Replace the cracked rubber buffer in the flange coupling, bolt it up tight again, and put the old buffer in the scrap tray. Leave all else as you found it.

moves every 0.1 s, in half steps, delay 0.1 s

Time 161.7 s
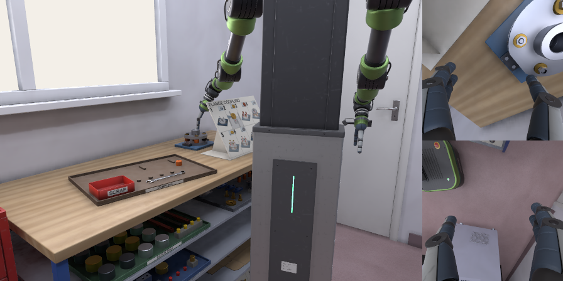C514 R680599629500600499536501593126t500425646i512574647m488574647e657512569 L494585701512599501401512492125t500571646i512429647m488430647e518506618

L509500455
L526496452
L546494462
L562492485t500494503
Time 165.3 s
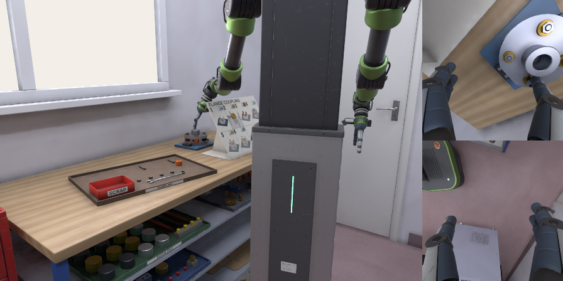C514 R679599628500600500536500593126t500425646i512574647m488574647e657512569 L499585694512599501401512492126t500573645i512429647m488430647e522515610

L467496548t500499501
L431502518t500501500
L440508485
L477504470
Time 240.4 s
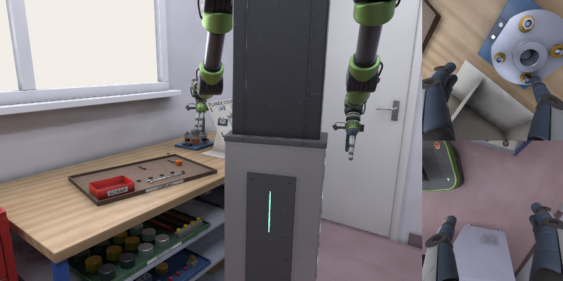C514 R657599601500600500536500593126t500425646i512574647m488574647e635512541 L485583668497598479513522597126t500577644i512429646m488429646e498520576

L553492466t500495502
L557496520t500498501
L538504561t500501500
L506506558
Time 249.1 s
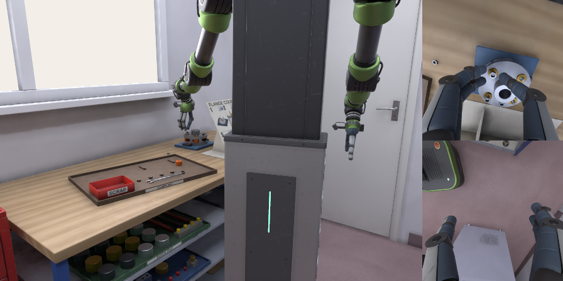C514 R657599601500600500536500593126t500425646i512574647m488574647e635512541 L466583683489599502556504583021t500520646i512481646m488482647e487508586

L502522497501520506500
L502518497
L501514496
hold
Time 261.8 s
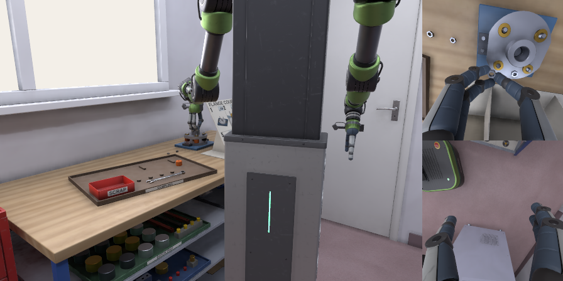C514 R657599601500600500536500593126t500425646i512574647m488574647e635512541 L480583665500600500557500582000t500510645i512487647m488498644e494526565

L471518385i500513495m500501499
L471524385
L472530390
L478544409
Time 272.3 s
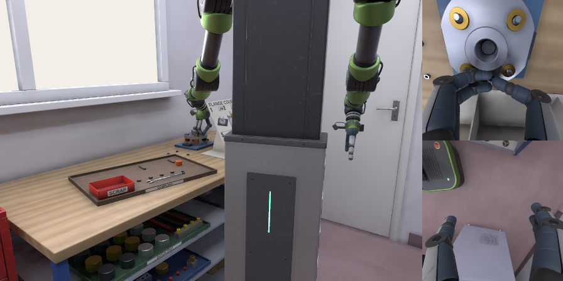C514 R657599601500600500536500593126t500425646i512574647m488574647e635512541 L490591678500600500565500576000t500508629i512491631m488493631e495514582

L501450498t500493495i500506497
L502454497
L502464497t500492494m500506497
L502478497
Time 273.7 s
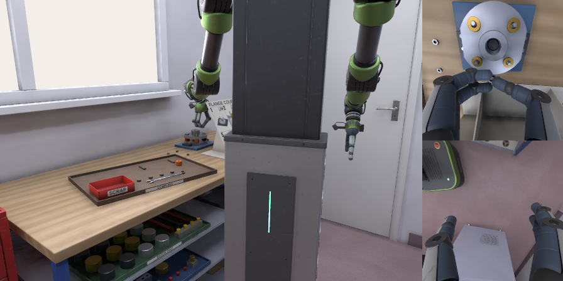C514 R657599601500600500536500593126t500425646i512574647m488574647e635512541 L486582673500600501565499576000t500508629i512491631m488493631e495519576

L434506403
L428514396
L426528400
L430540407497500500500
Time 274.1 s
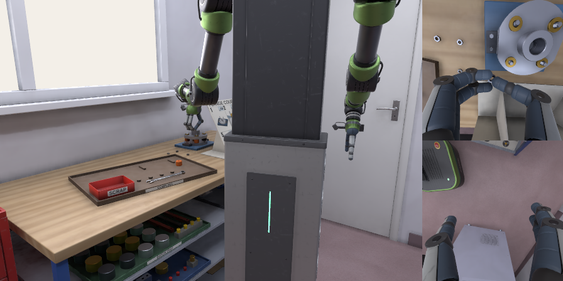C514 R657599601500600500536500593126t500425646i512574647m488574647e635512541 L475584658500600501565499576000t500508629i512491631m488493631e493528562

L444558427
L460572445
L477584467
L488588482
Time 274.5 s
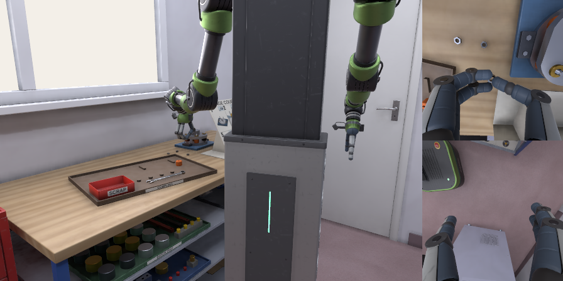C514 R657599601500600500536500593126t500425646i512574647m488574647e635512541 L467596648500600500565500576000t500508629i512491631m488493631e491530556

L497576493
L501558496t500491493
L502536497
L502520497t500493495i500505498m500504498
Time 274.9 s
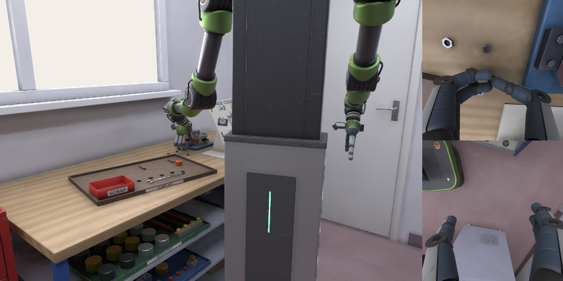C514 R657599601500600500536500593126t500425646i512574647m488574647e635512541 L467608647500600500565500576000t500508629i512491631m488493631e490529558

Lt500498498i500502499m500502499
Lt500501500i500499500m500499500
Lt500503500i500498500m500498500
Lt500504500i500496500m500496500
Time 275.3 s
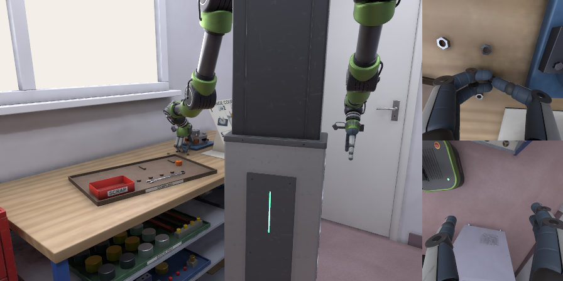C514 R657599601500600500536500593126t500425646i512574647m488574647e635512541 L467609647500600500565500576000t500508629i512490631m488493631e490529558

Lt500505500i500495500m500495500
Lt500510500i500491500m500490500
Li500493500m500491500
Li500496500
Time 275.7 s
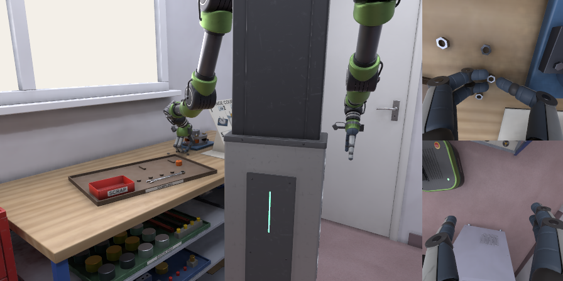C514 R657599601500600500536500593126t500425646i512574647m488574647e635512541 L467609647500600500565500576017t500518629i512482631m488484631e490529558

hold
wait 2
L500496497
L500490497
L500482497
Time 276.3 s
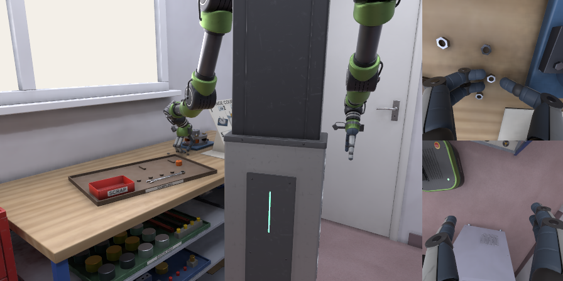C514 R657599601500600500536500593126t500425646i512574647m488574647e635512541 L466608647500600500565500576022t500520629i512481631m488481631e490529558

L501464498
L501444498t500504501i500496500m500496500
L502420501t500513501i500487500m500487500
L504404505t500516505i500484505m500484505
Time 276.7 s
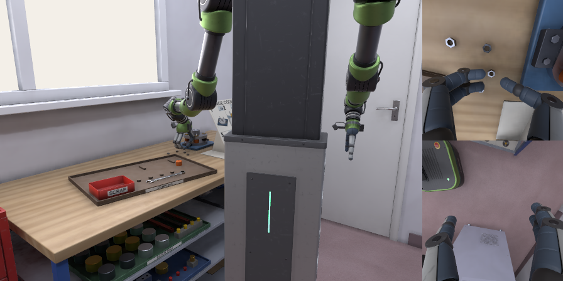C514 R657599601500600500536500593126t500425646i512574647m488574647e635512541 L466599647500600500565500576036t500527630i512474631m488474631e491530556

L510404521500498500500i500487504
L517414541502496501500
L525432569502494501500
L533448589502492501500
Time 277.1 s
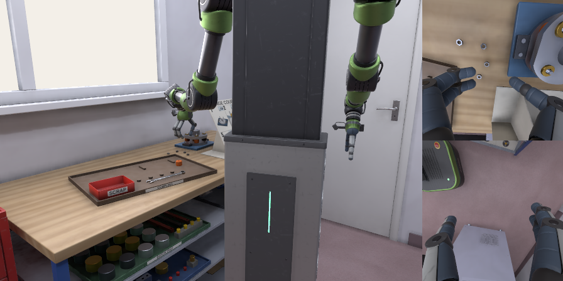C514 R657599601500600500536500593126t500425646i512574647m488574647e635512542 L469586653500600501564499577054t500536634i512465635m488465636e491529559

L537460604502490501500
L538468610503490502500
L539476608503490502500
L536484598502492504500
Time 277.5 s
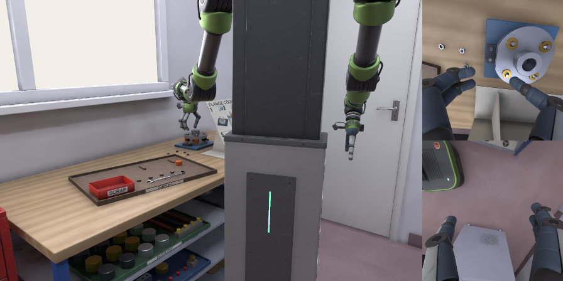C514 R657599601500600500536500593126t500425646i512574647m488574647e635512541 L475580674499600501559500581055t500536634i512464635m488465636e491520574

L529490577502494504500
L521494554
L512496528502498501500
hold
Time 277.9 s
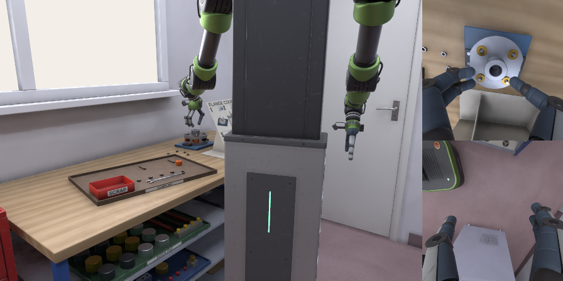C514 R657599601500600500536500593126t500425646i512574647m488574647e635512541 L479580684497600502557500582055t500536634i512464635m488465636e491511584

hold
hold
hold
L502498497
hold
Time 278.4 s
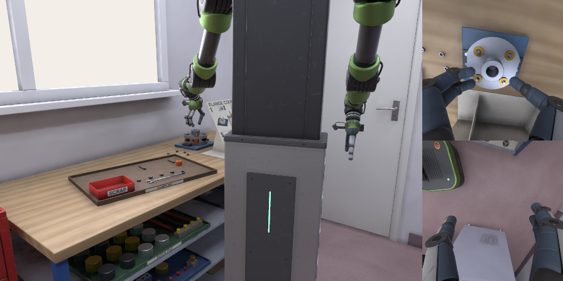C514 R657599601500600500536500593126t500425646i512574647m488574647e635512541 L479580684497600502557500582055t500536634i512464635m488465636e491511585

hold
L501502496
L501510496
L501522496
L501532498500498500500
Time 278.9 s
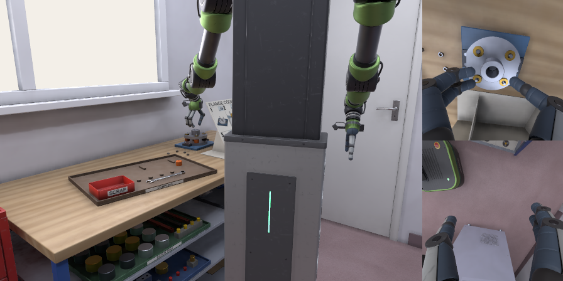C514 R657599601500600500536500593126t500425646i512574647m488574647e635512541 L479582684497600502557500582055t500536634i512464635m488465636e491510585

L501538498
L501538498
L501532496
L501522496
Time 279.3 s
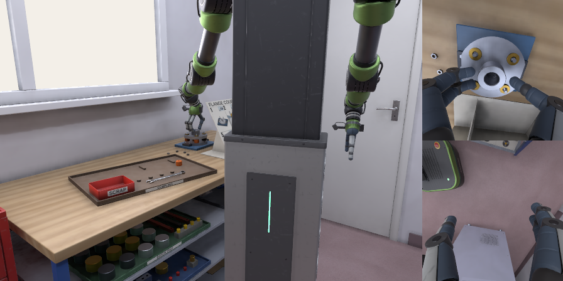C514 R657599601500600500536500593126t500425646i512574647m488574647e635512541 L479589684497600501556500583055t500536634i512464635m488465636e491507588

hold
hold
hold
Lt500496495i500505496m500504495
Lt500495495m500505495
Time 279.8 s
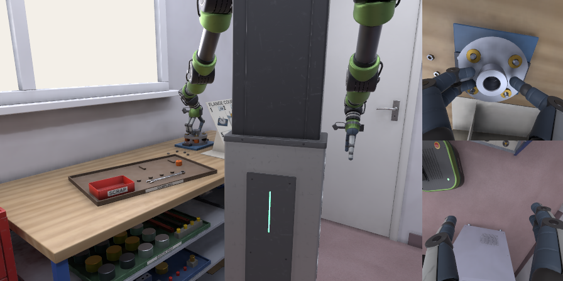C514 R657599601500600500536500593126t500425646i512574647m488574647e635512541 L479590684497600502556500583054t500536634i512465635m488465635e490506589

Li500505496
Lt500496499i500504499m500504499
Lt500495500i500505500m500505500
Lt500495500i500505500m500505500
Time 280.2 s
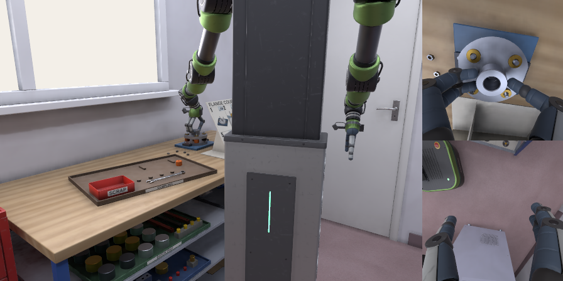C514 R657599601500600500536500593126t500425646i512574647m488574647e635512541 L479590684497600502556500583042t500530630i512471631m488471631e490506589

Lt500497499i500502499m500502499
Lt500490495i500507497m500507497
Lt500484491i500512495m500512495
Lt500482490i500513494m500514494
Lt500482491i500514495m500515495
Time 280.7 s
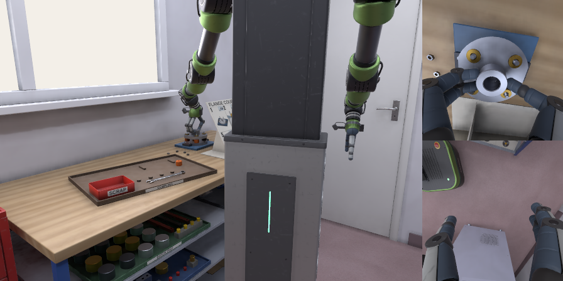C514 R657599601500600500536500593126t500425646i512574647m488574647e635512541 L479591684497600501556500583039t500528629i512472630m488471630e490506589

hold
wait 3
L503492495
L503486495
L503480495
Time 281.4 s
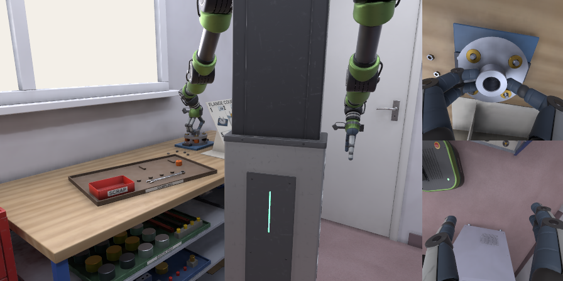C514 R657599601500600500536500593126t500425646i512574647m488574647e635512541 L479590684497600501556501583039t500528628i512472631m488472631e490506588

L502472497
L501464496
L501458496
L497456493
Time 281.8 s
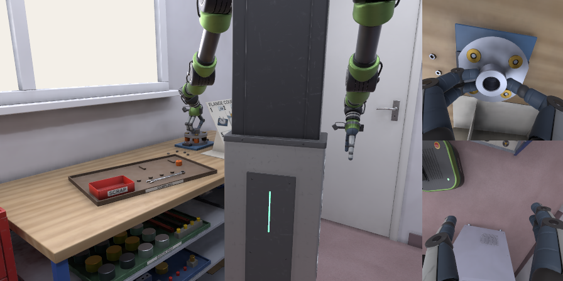C514 R657599601500600500536500593126t500425646i512574647m488574647e635512541 L479586684497600502556500583038t500528628i512472631m488472631e491509586

L490456486
L478460475
L461468461
L446478445
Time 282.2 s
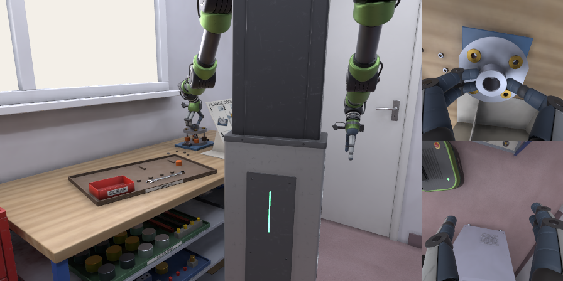C514 R657599601500600500536500593126t500425646i512574647m488574647e635512541 L477581682497600502556500583038t500528628i512473631m488472631e490513582

L434486434
L425492426
L420494422
L418494421
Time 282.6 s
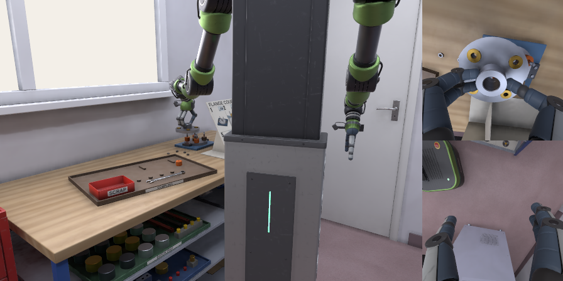C514 R657599601500600500536500593126t500425646i512574647m488574647e635512541 L465580671497600502556500583038t500528628i512473631m488472631e487519573

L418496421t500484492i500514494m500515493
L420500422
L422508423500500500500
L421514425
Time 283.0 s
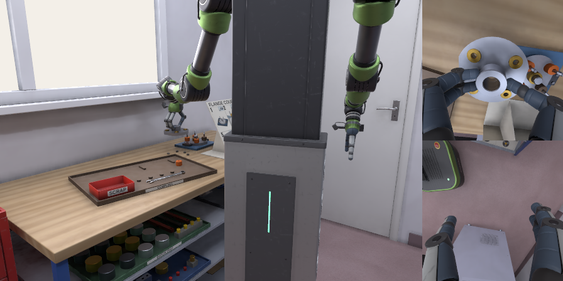C514 R657599601500600500536500593126t500425646i512574647m488574647e635512541 L451580659497600502556500583038t500528628i512473631m488472631e483523565

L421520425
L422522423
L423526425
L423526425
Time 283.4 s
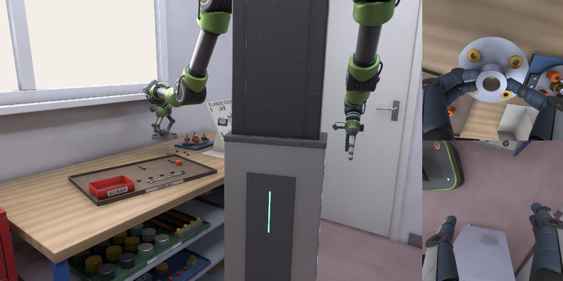C514 R657599601500600500536500593126t500425646i512574647m488574647e635512541 L437585646497600502556500583038t500528628i512474630m488472631e479525559

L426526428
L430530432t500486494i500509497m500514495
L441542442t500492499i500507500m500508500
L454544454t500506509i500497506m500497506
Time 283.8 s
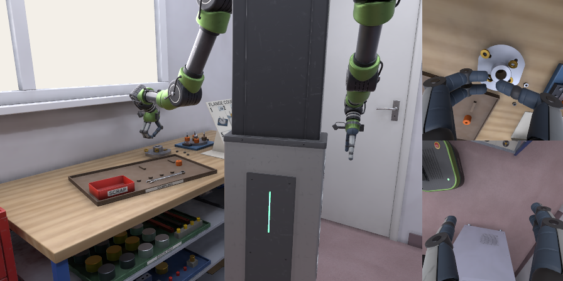C514 R657599601500600500536500593126t500425646i512574647m488574647e635512542 L425590635497600502556500583007t500511621i512487625m488487625e474525555

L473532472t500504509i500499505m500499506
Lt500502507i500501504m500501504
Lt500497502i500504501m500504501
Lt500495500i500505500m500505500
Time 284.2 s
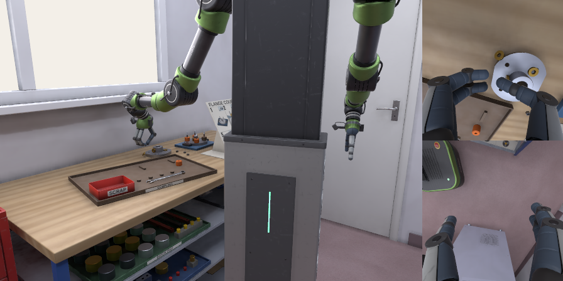C514 R657599601500600500536500593126t500425646i512574647m488574647e635512542 L420595631497600502556500583009t500513630i512487631m488487631e472525554

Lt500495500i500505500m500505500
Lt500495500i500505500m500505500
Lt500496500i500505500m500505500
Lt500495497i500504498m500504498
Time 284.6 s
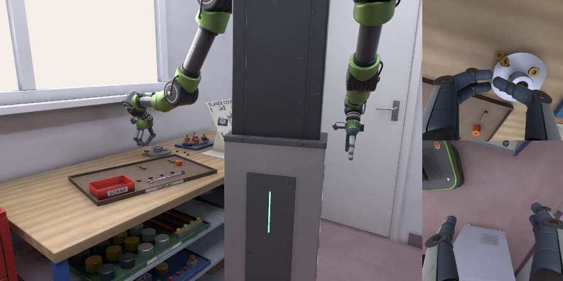C514 R657599601500600500536500593126t500425646i512574647m488574647e635512542 L420595630497600502556500583000t500507630i512493631m488493631e472525554

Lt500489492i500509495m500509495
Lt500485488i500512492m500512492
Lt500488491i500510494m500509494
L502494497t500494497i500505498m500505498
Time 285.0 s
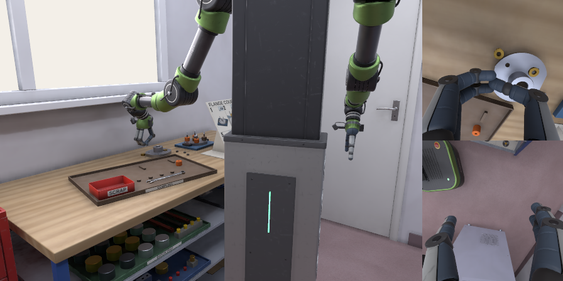C514 R657599601500600500536500593126t500425646i512574647m488574647e635512542 L420595631497600502556500583000t500501626i512498628m488498628e472525554

L502486497t500500501i500501500m500501500
L502476497t500504505i500496504m500496504
L504468498500496500500t500527518i500474517m500474517
L506468499497492500500t500558520i500453520m500453520
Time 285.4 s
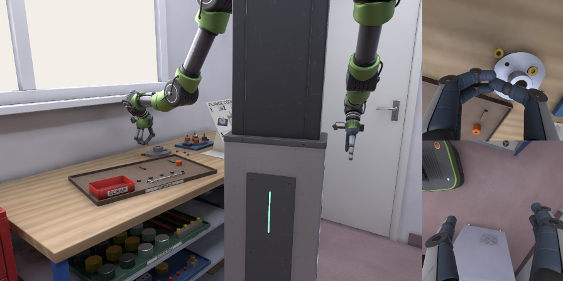C514 R657599601500600500536500593126t500425646i512574647m488574647e635512542 L420593630497600502556500583000t500504630i512495632m488495632e473525554

L510474500497486500500t500561512i500439511m500439511
L513484499496482502500
L517492500496478502500t500521497i500475497m500475497
L517498500494478501500i500491498m500491498
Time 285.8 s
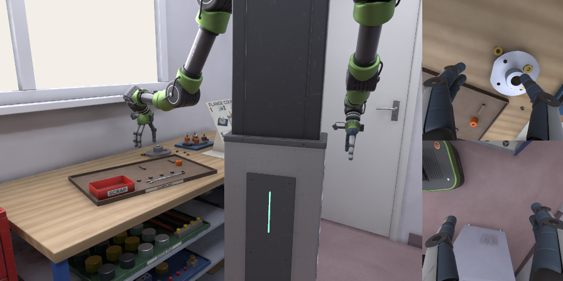C514 R657599601500600500536500593126t500425646i512574647m488574647e635512542 L421589631496600500549502587115t500567647i512434648m488434648e475527553

L519498501494476501500t500503499i500497499
L517498500494476501500
L517500500494476501500
L517500500494476501500
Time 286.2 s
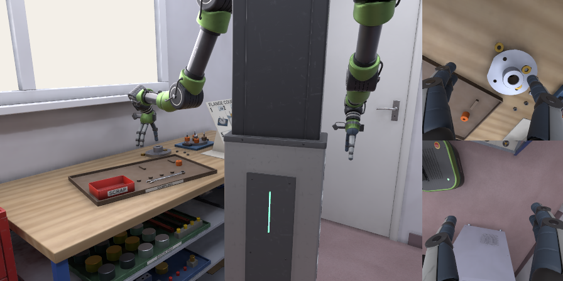C514 R657599601500600500536500593126t500425646i512574647m488574647e635512542 L424589631496600496536505593125t500571645i512429647m488429647e478528552

L519498501494478501500
L517498500494476501500
L519498501494476501500
L517498500494476501500
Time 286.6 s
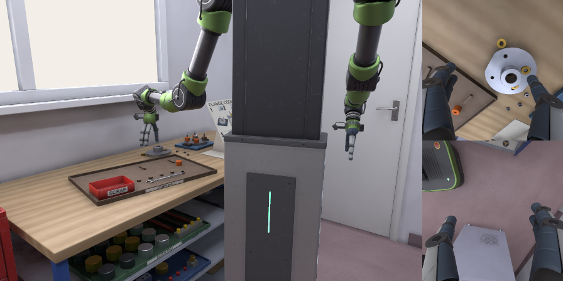C514 R657599601500600500536500593126t500425646i512574647m488574647e635512542 L427589632497600491521509597125t500571645i512429647m488429647e480529552

L517498500496478499500
L517498500496478499500
L517498500496478499500
L514498500496480499500
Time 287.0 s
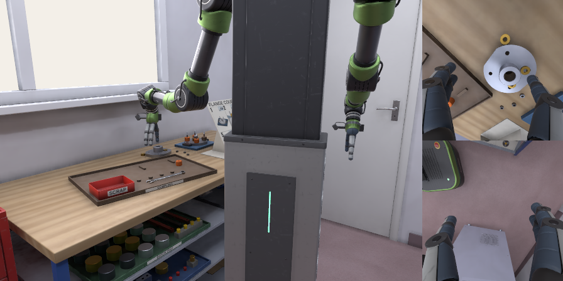C514 R657599601500600500536500593126t500425646i512574647m488574647e635512542 L430590632498599489510512599125t500571645i512429647m488429647e482530552

L510498500496486499500
L508498499497490500500
hold
L502498497500498500500
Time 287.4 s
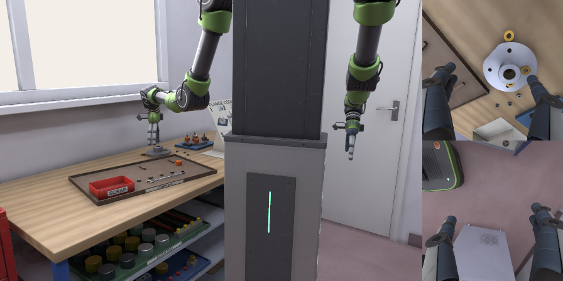C514 R657599601500600500536500593126t500425646i512574647m488574647e635512542 L431590632500599486501514599125t500571645i512429647m488429647e483530553

hold
hold
hold
hold
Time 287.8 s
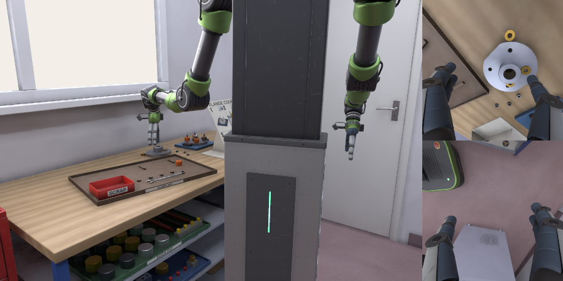C514 R657599601500600500536500593126t500425646i512574647m488574647e635512542 L432590632500599486501514599125t500571645i512429647m488429647e483530553

hold
L501506498
L501518498
L502532497
L502540497
L502536497
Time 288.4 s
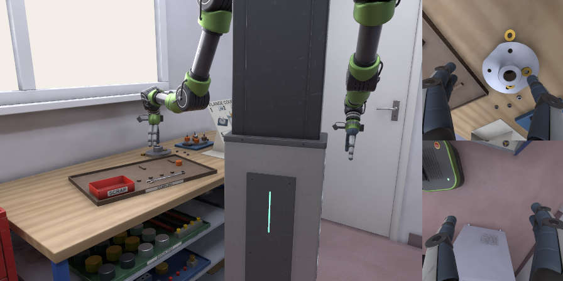C514 R657599601500600500536500593126t500425646i512574647m488574647e635512542 L432593632500599486501514599125t500571645i512429647m488429647e483529553

L501526498
L503514500
L502506501
L502502504
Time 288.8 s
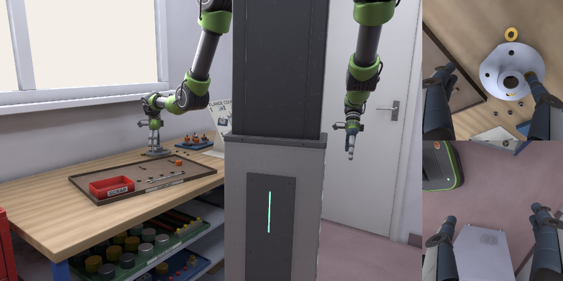C514 R657599601500600500536500593126t500425646i512574647m488574647e635512542 L432598632500599486501514599125t500571645i512429647m488429647e483529553

L503500507
L501498508
L503498507t500501500
hold
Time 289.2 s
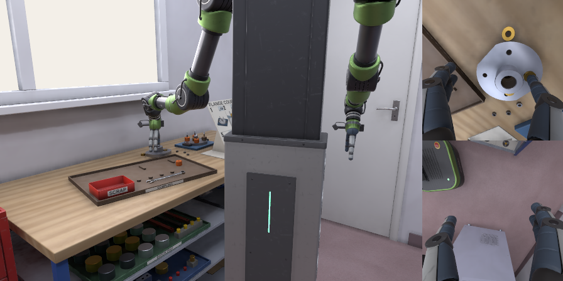C514 R657599601500600500536500593126t500425646i512574647m488574647e635512542 L432598634500599486501514599125t500571645i512429647m488429647e482528555

hold
hold
hold
hold
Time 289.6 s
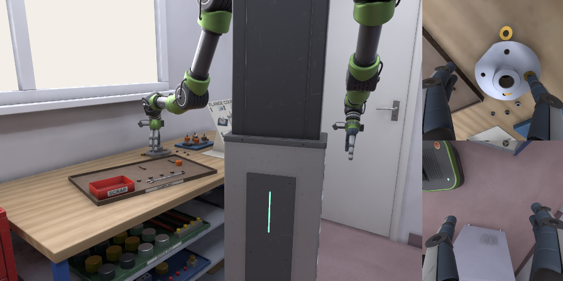C514 R657599601500600500536500593126t500425646i512574647m488574647e635512542 L432598634500599486501514599126t500572645i512429647m488429647e482528555

hold
hold
L501500498
L502498501
hold
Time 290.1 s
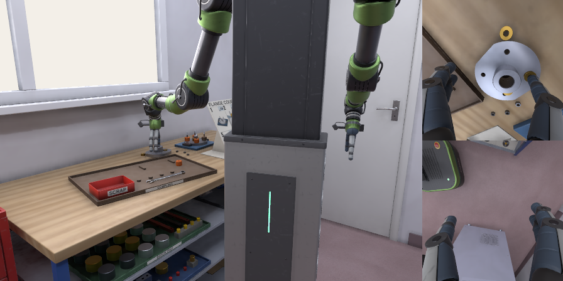C514 R657599601500600500536500593126t500425646i512574647m488574647e635512542 L432598634500599486501514599126t500572645i512429647m488429647e482528555

L503494500t500499501
L503484500
L505472496
L514460490500492500500
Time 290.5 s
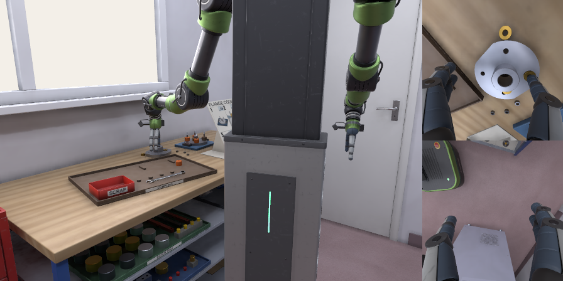C514 R657599601500600500536500593126t500425646i512574647m488574647e635512542 L432596635500599486501514599125t500571646i512429647m488429647e482528555

L528458481500484500500
L549468468500472500500t500500499
L562482460500464500500
L567496457500460500500
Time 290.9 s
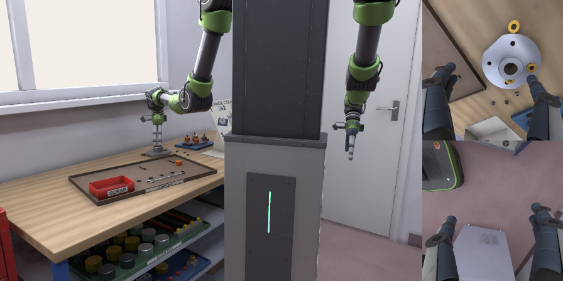C514 R657599601500600500536500593126t500425646i512574647m488574647e635512541 L439591631502599486488514598125t500571646i512429647m488429647e488532549

L559506461500464500500
L541514473500474500500
L523518484
L509514494
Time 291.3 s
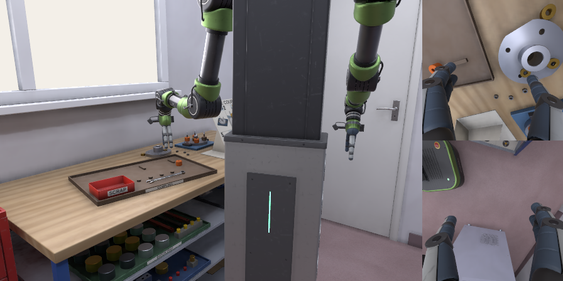C514 R658599601500600500536500593126t500425646i512574647m488574647e635512542 L447593626504599487471513595125t500571645i512429647m488429647e494536542

hold
hold
hold
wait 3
L500504497
